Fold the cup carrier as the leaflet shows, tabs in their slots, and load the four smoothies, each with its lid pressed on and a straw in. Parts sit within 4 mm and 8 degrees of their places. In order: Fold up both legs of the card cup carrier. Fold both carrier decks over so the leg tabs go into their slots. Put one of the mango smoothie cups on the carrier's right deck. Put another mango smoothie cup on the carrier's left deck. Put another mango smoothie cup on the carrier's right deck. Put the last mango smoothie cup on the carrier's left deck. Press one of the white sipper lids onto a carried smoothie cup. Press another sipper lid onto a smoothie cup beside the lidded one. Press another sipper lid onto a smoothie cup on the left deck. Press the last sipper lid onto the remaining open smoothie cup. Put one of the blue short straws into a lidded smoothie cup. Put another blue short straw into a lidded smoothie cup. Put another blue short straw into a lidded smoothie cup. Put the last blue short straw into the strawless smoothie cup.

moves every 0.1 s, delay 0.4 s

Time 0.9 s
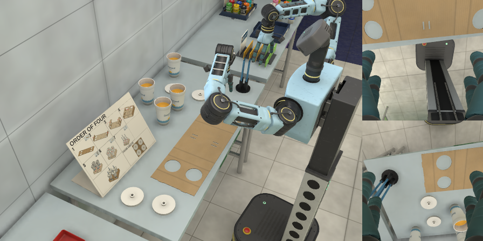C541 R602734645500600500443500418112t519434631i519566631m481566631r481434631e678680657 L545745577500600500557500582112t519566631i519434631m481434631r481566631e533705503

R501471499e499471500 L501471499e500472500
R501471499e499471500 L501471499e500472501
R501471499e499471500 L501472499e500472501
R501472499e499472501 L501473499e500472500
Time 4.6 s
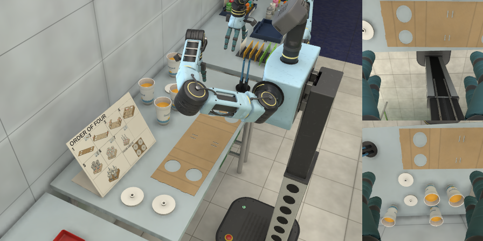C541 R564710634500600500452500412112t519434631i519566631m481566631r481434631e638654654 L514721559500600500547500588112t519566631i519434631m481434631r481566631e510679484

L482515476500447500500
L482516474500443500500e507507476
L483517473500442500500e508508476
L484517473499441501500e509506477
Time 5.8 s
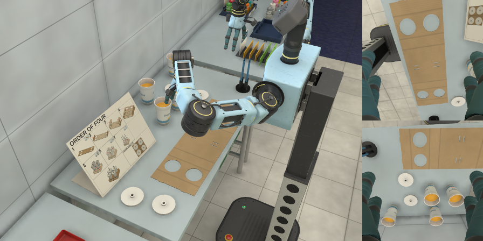C541 R564709634500600500452500412112t519434631i519566631m481566631r481434631e638654654 L501733541500600500416500555112t519566631i519434631m481434631r481566631e515685467

L491517470499441500500
L491516470500441501500
L492516470500443500500
L493515472500446500500
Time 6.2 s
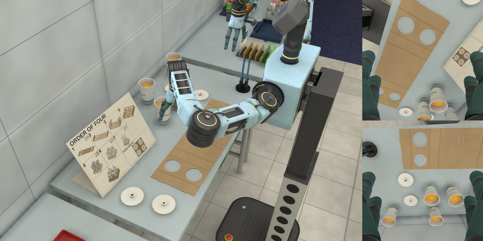C541 R564709633500600500452500412112t519434631i519566631m481566631r481434631e638654654 L497739532500600500400500494112t519566631i519434631m481434631r481566631e519690460

L496512476499455500500
L497509482499466500500
L499505489499479500500
hold
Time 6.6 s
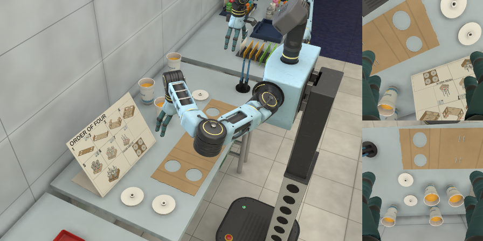C541 R564709633500600500452500412112t519434631i519566631m481566631r481434631e638654654 L493744522500600501423501436112t519566631i519434631m481434631r481566631e524693453

hold
hold
hold
hold
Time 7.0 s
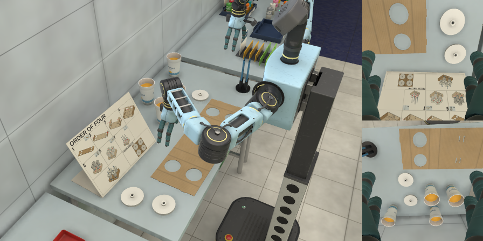C541 R564709633500600500452500412112t519434631i519566631m481566631r481434631e638654654 L492747517500600500451500413112t519566631i519434631m481434631r481566631e527697449

hold
hold
L503499500
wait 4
R502500501
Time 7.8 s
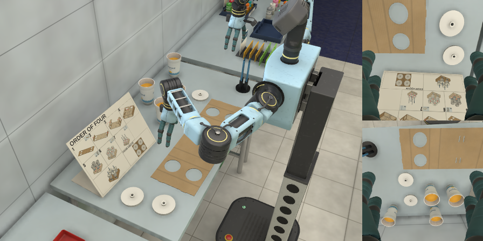C541 R564709633500600500452500412112t519434631i519566631m481566631r481434631e638654653 L492747517500600500453500412112t519566631i519434631m481434631r481566631e528697449

R503499507500502501500
R507499517501505502500
R512498531502508503500e521509503
R519499544502511504500e530514504
R526502554502514505500e537520505
R532508560501516505500e542530508
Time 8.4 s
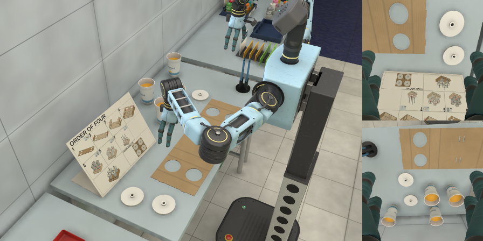C541 R564709634500600500452500412112t519434631i519566631m481566631r481434631e638654654 L492747517500600500453500412112t519566631i519434631m481434631r481566631e528697449

R536516561499516505500e542539510
R536526556498514504500e539548512
R532537547496511503500e532555514
R525546536495506501500e521559516
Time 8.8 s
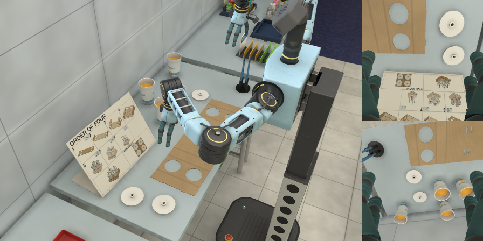C541 R568709645496600501443499418112t519434631i519566631m481566631r481434631e647658655 L492747517501600500453500412112t519566631i519434631m481434631r481566631e528697449

R514552523495501500500e508562518
R502555510496496498500e497559519
R491553498498491496500e485555521
R483549490500487495500e473549521
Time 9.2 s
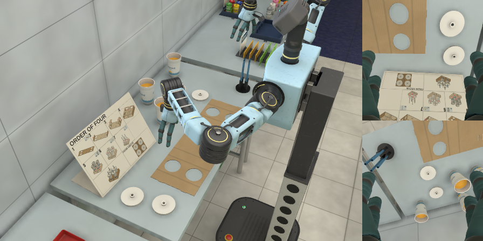C541 R579716663490600499431493428112t519434631i519566631m481566631r481434631e660673659 L493747517501600500453500412112t519566631i519434631m481434631r481566631e528697449

R478541485502484495500e467543519
R476533483504484495500
R477526483506484496500
R481519485506487497500e469522510
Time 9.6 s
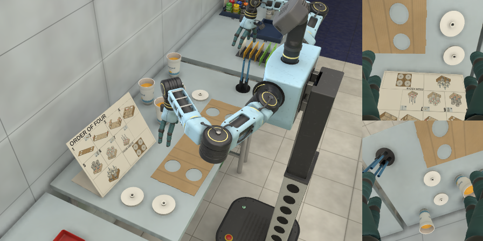C541 R582732669490599493432488428112t519434631i519566631m481566631r481434631e662690664 L493747517500600500453500412112t519566631i519434631m481434631r481566631e528697449

R486513489506489498500e477502507
R491506493504493498500e486493505
R496502496503496499500
R499501498
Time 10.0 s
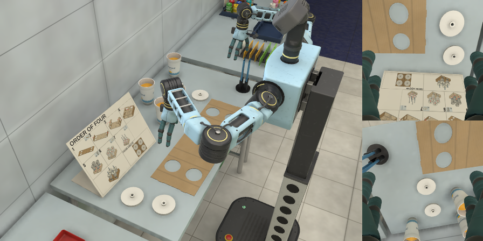C541 R574744665497600495444494417112t519434631i519566631m481566631r481434631e651704670 L492747517500600500453500412112t519566631i519434631m481434631r481566631e528696449

hold
hold
hold
hold
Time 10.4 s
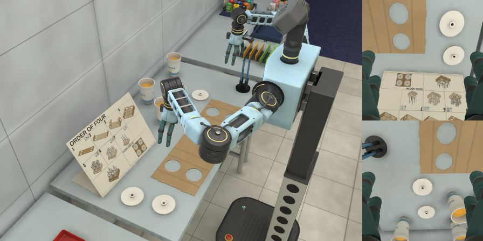C541 R570747662500600500452500412112t519434631i519566631m481566631r481434631e645704672 L493747517500600500453500412112t519566631i519434631m481434631r481566631e528697449

hold
hold
R502499499
hold
R502499499
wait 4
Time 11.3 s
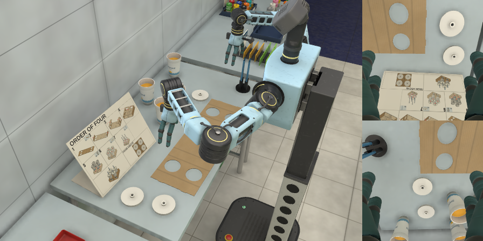C541 R570747662500600500453500412112t519434631i519566631m481566631r481434631e645704672 L493747517500600500453500412112t519566631i519434631m481434631r481566631e528697449

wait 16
R502511499499500501500t500512500i500488500m500488500r500512500 L501510499501500500500t500488500i500512500m500512500r500488500
R502523499498500501500 L501520499502500500500
R502534499497500502500t500511500i500489500m500489500r500511500 L501531499503500499500t500489500i500511500m500511500r500489500
R502539499496500502500t500510499i500490499m500490499r500510499 L501535499504500499500t500489499i500510499m500510499r500490499
R502541499496500503500t500511498i500489499m500489499r500511499 L501538499504500498500t500489498i500511500m500511500r500489500
R502542499496500503500t500511494i500489496m500489496r500511496 L501539499504500498500t500489493i500511495m500511495r500489495
R502542499496500503500t500515485i500488488m500488488r500512488 L501539499504500499500t500485485i500512489m500512489r500488489
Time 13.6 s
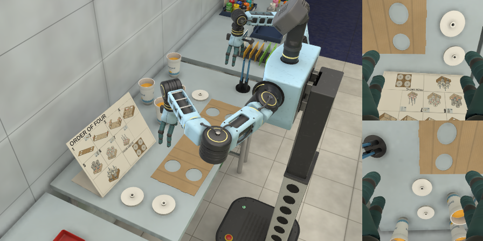C541 R571750662500600499453499412099t519443632i519558632m481558632r481442632e646704671 L493749517501600500453501412099t519557632i519442632m481442632r481558632e528697449

R502542499496500502500t500516483i500483482m500483482r500517482 L501539499504500499500t500484484i500517483m500517483r500483483
R502542499496500502500t500513486i500486484m500486484r500514484 L501539499504500499500t500487486i500515484m500515484r500485484
R502543499496500503500t500508491i500489488m500489488r500511488 L501539499504500499500t500492492i500511488m500511488r500489488
R502543499497500503500t500503497i500496495m500496495r500504495 L501539498504500499500t500498497i500504495m500504495r500496495
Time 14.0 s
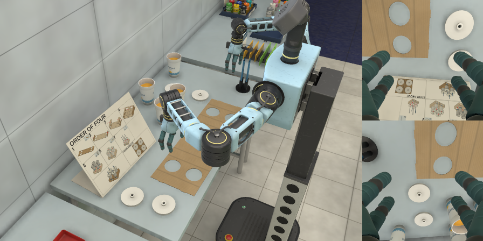C541 R571762662498600495453494412073t519456629i519546630m481546630r481454630e648705671 L493761517503600504453505412073t519544629i519454631m481454631r481546631e529700448

R502543500497501503500t500502498i500497497m500497497r500503497 L501539498504500499500t500499498i500502497m500502497r500498497
R502542499i500498499m500498499r500502499 L501539499503500499500t500501500i500500499m500500499r500500499
R501542499t500505497i500492497m500492497r500508497 L501539499503500499500t500496499i500506498m500506498r500494498
R501542499t500502499i500497499m500497499r500503499 L501539500t500499499i500502498m500502498r500498498
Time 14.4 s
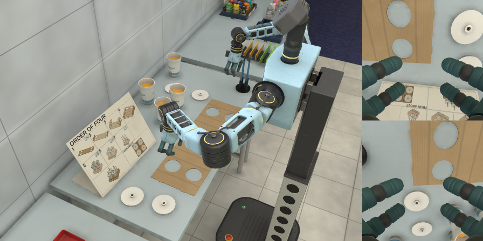C541 R571776662496599490453489412039t519473611i519529613m481529613r481471613e649707670 L493773517505600508453509412039t519527611i519472614m481472614r481528614e529701448

R501543499t500499500i500500499m500500499r500500499 L501539499t500496497i500506497m500506497r500494497
R501542500i500503500m500503500r500497500 L501538499t500501500i500499499m500499499r500501499
R501543499t500498501e487515500 L501538499
R501542499 L501539499
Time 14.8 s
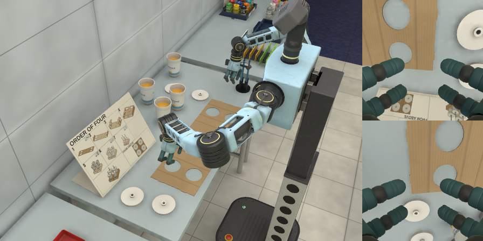C541 R571789662494599487453486413033t519476609i519525610m481525610r481475610e647711670 L493786517506599512453513413036t519526610i519474611m481474611r481526611e527703450

R502542499 L501539499
R501538499 L501539499
R501533500 L502538499
R502522500 L502535499
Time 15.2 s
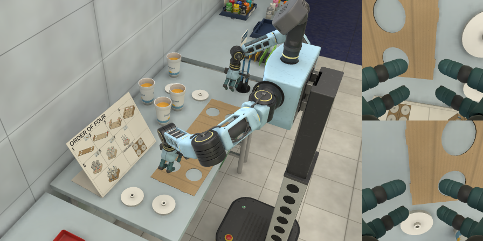C541 R571803662493599487453486413033t519475609i519525610m481525610r481475610e644716670 L492798517507599513453514413032t519524609i519476609m481476609r481524609e523705453

R501512500 L502529500
L501520500
R501501499
hold
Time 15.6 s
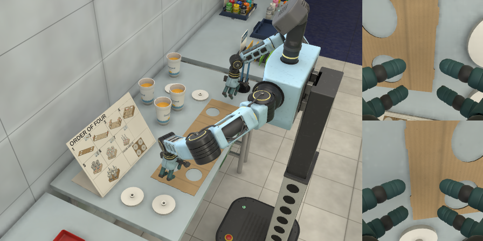C541 R571815661494599487453486413034t519475610i519525610m481525610r481475610e640721670 L492810517507599513453514413034t519525610i519475609m481475609r481525609e520708458

hold
hold
R500505500 L501505500
R500510500500499500500 L501511501
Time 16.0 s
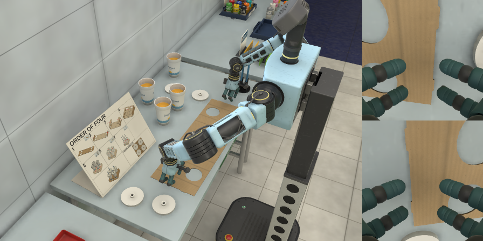C541 R571819662493599488453486413034t519475610i519525610m481525610r481475610e639722670 L493818517507599513453514413034t519525610i519475609m481475609r481525609e517711461

R500518500499499500500 L501518501
R500522500498500501500 L501522501501499499500
R500523499498500501500 L501522501502499499500
R500521499498500502500 L502521500
